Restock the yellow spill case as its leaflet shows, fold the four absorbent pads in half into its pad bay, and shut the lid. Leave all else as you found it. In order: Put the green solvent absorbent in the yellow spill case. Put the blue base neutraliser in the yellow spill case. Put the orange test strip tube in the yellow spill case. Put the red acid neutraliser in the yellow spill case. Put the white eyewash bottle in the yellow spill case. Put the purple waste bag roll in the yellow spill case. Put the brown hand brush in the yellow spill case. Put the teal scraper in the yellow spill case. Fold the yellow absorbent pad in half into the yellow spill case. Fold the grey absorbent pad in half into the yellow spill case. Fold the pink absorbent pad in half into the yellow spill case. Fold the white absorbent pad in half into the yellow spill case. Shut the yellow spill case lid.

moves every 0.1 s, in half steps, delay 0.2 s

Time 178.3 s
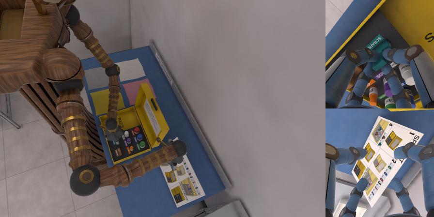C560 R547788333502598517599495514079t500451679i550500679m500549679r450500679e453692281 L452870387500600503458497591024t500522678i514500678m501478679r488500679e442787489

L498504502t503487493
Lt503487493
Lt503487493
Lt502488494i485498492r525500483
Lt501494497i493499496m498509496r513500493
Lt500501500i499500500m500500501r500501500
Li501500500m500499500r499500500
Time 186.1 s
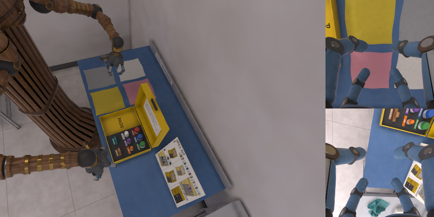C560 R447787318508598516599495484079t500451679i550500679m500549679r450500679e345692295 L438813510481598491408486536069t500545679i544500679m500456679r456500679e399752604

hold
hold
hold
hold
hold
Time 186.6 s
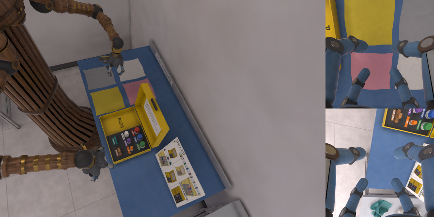C560 R446788317507598516598495483079t500451679i550500679m500549679r450500679e339692297 L439814509481598492408485537069t500545679i544500679m500456679r456500679e399752605

hold
hold
hold
hold
R497500503 L497502503
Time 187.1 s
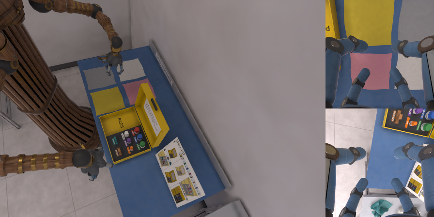C560 R444788317508598516598495483079t500451679i550500679m500549679r450500679e338692297 L437813509481598492408485537069t500545679i544500679m500456679r456500679e398752605

R495508504e504512501 L495510504e502512499
R495520504e504526501 L495522504e504526499
R497534503e506540500 L497536503e505538496
R499544503e506548500 L499546503e503544497
R499554503e506554500 L500556500e501548496
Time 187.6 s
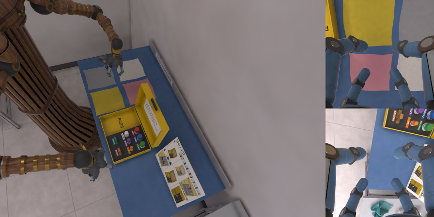C560 R444792317508598516598495483079t500451679i550500679m500549679r450500679e338695297 L437817509481598492408485537069t500545679i544500679m500456679r456500679e398755605

R498548501e506550500 L500550500e501544496
R498536501e504540501 L497538503e502538499
R497534503e504538501 L495534504e502538499
R495536504e506540500 L497538503e504540499
R497540503e506544500 L499542503e503542497
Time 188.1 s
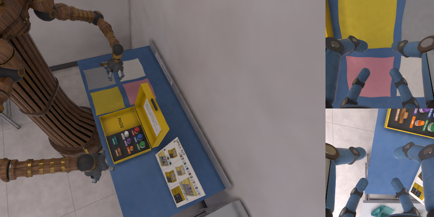C560 R445804317508598516598495483079t500451679i550500679m500549679r450500679e338707297 L437830509481598492408485537069t500545679i544500679m500456679r456500679e398767605

R499538503e506544500 L499540503e503540497
R499536503e506540500 L498536501e504538499
R498534501e506538500 L498534501e506538498
R497536503e506542500 L497538503e504540499
R497534503e504540501 L497536503e504540499
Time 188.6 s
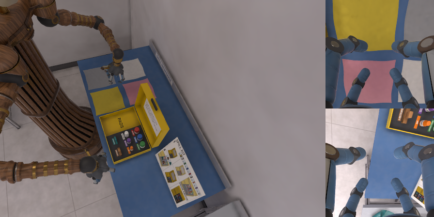C560 R444816317508598516598495483079t500451679i550500679m500549679r450500679e338718297 L437841509481598492408485537069t500545679i544500679m500456679r456500679e398778605

R497526503e504536501 L499528503e506538500
R499512503 L499516503e506522498
hold
hold
hold
